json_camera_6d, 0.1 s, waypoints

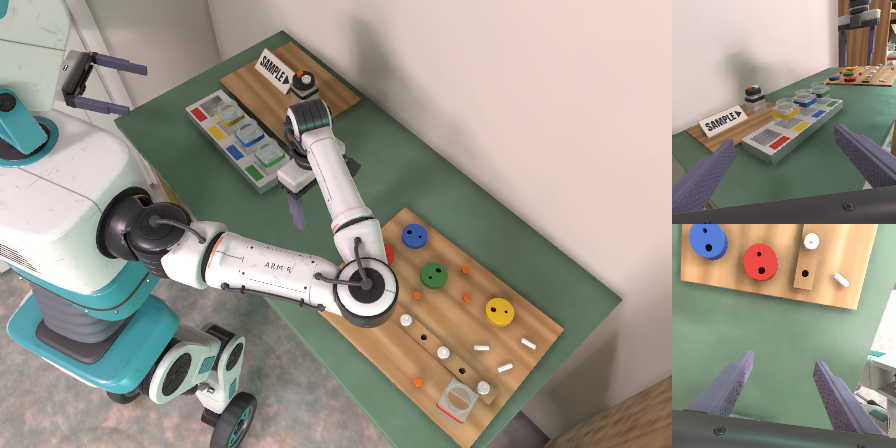R -43 -31 1057, 0 53 85, -69 61 -38, 78. L -488 -323 1246, 97 19 12, -10 84 -53, 128. Base. Camera 996, 0 -54 -84
{"right": {"position": [-0.043, -0.031, 1.057], "rotation": [0.721, 0.587, -0.369, -0.693, 0.611, -0.383], "gripper": 0.078}, "left": {"position": [-0.488, -0.323, 1.246], "rotation": [0.206, -0.508, -0.837, -0.099, 0.840, -0.534], "gripper": 0.128}, "base": [0.000, 0.000, 0.000]}

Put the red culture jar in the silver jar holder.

{"right": {"position": [0.012, 0.038, 1.015], "rotation": [0.705, 0.598, -0.381, -0.709, 0.598, -0.373], "gripper": 0.078}, "left": {"position": [-0.488, -0.323, 1.246], "rotation": [0.207, -0.507, -0.837, -0.099, 0.840, -0.534], "gripper": 0.128}, "base": [0.000, 0.000, 0.001]}
